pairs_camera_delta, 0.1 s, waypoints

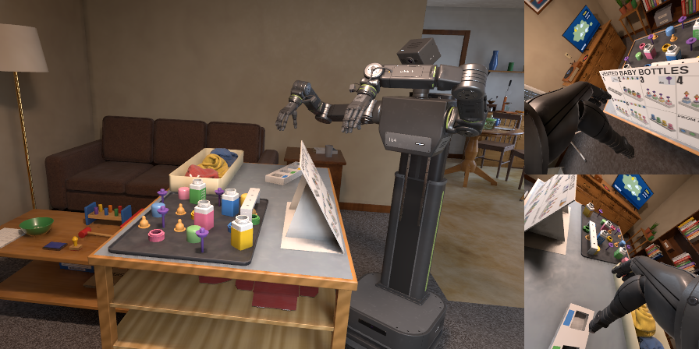R 123 -217 1674, -3 96 27, -68 18 -71, 81, tips 13 -10 103, 18 89 104, 3 89 105, -11 90 102, -24 88 86. L 308 -159 1246, -4 96 27, 68 -18 71, 81, tips 13 10 103, 18 -89 104, 3 -90 105, -11 -90 102, -24 -88 86. Base. Camera 521, 4 -96 -27

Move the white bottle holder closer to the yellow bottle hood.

R: position x=+1 y=+0 z=-2 rotation rx=+0.1 ry=+0.0 rz=+0.1 | L: position x=+1 y=+1 z=-1 rotation rx=+0.1 ry=+0.0 rz=+0.1 | base forward=-21 left=-40 turn_left=+4.1
